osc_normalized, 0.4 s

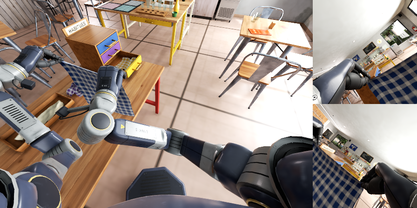R 464 124 353, 74 -5 -67, 67 -5 74, 0, tips 15 46 124, 22 53 126, 4 49 125, -11 45 120, -27 49 109. L 603 383 354, 70 -25 -67, -63 23 -74, 0, tips 17 -50 123, 25 -53 127, 4 -42 123, -13 -47 122, -28 -49 109. Base. Head -6 54. Camera 106 -4 662, 58 -6 -81, -10 -100 0

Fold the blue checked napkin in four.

[0.031, -0.021, -0.098, 0.000, 0.016, 0.000, 1.00, 0.000, 0.000, 0.000, 0.000, 0.000, 0.000, 0.000, 0.000, 0.000, 0.000, 0.000, 0.000, 0.000, 0.000, 0.000, 0.033, -0.021, -0.094, -0.001, 0.016, -0.003, 1.00, 0.000, 0.000, 0.000, 0.000, 0.000, 0.000, 0.000, 0.000, 0.000, 0.000, 0.000, 0.000, 0.000, 0.000, 0.000, 0.000, 0.000, 0.000, 0.000, 0.000]
